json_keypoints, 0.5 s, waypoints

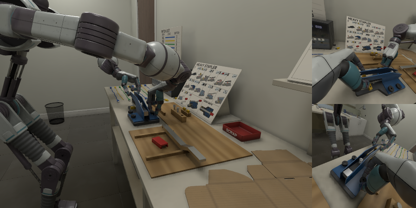R 660 -182 46, -17 -12 -98, -56 83 0, 9, tips 22 37 153, 24 77 154, 9 56 79. L 560 -3 103, 11 -69 -71, -99 -16 0, 17, tips 21 -32 153, 23 -84 154, 9 -55 93. Camera 534 -1143 385, 14 95 -30, 99 -14 0
{"right": {"points": [680.4, -167.7, 163.8, 667.7, -193.5, 46.4, 651.5, -169.6, 46.5], "thumb": [21.8, 36.9, 153.1], "index": [23.6, 76.8, 154.4], "middle": [8.6, 55.6, 79.0]}, "left": {"points": [546.0, 80.5, 188.2, 541.4, -5.8, 102.9, 578.1, 0.3, 102.9], "thumb": [21.4, -31.7, 153.3], "index": [22.7, -84.1, 154.4], "middle": [8.6, -54.6, 93.1]}}

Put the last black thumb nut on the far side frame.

{"right": {"points": [683.9, -173.2, 163.7, 663.9, -190.5, 46.3, 657.0, -171.7, 46.4], "thumb": [22.8, 48.9, 150.0], "index": [24.6, 65.8, 151.4], "middle": [8.6, 54.8, 79.4]}, "left": {"points": [546.1, 80.4, 188.3, 541.4, -5.9, 103.0, 578.3, 0.2, 103.0], "thumb": [21.5, -31.2, 152.8], "index": [22.5, -84.3, 154.3], "middle": [8.6, -54.5, 93.1]}}
